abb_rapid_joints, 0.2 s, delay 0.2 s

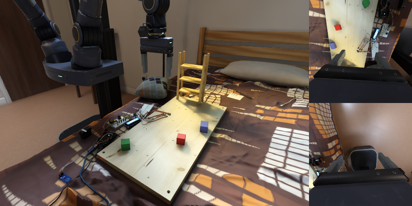R joints -44 41 -14 88 -8 64 37, 445 23 304, 0 0 -100, 0 -100 0, 110. L joints 80 10 -8 97 1 53 -86, 80 619 255, 0 0 -100, 4 -100 0, 93. Torso joints 405. Camera 578 958 425, -73 -51 -45, -57 82 -1
T_ROB_R: MoveAbsJ [-43.9,40.9,-14.4,87.6,-8.4,63.5,36.6], vmax, fine, tool0;
T_ROB_R: g_MoveTo 110.0;
T_ROB_L: MoveAbsJ [80.1,10.0,-7.9,97.1,0.8,53.1,-85.7], vmax, fine, tool0;
T_ROB_L: g_MoveTo 93.0;
Set_torso [405.0];

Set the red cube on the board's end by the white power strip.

T_ROB_L: MoveAbsJ [78.8,22.2,-8.1,83.8,2.2,53.8,-80.2], vmax, fine, tool0;
T_ROB_L: g_MoveTo 84.0;
